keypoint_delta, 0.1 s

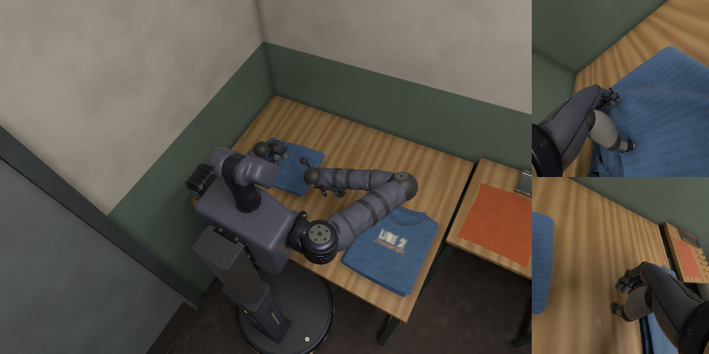R 56 1315 765, -13 99 -6, 88 14 44, 26, tips 15 26 124, 21 67 126, 5 68 125, -13 68 121, -28 70 109. L -157 1393 1024, 0 100 0, -41 0 -91, 80, tips 15 1 124, 21 -94 125, 4 -94 125, -12 -95 122, -27 -96 107. Base. Camera 2243, -14 83 55, 99 16 0

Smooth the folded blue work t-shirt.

R500500500504501502496500498t500499500i500501500m500501500l500500500 L497509502t500500500i500500500m500500500r500501500l500500500 B500500500
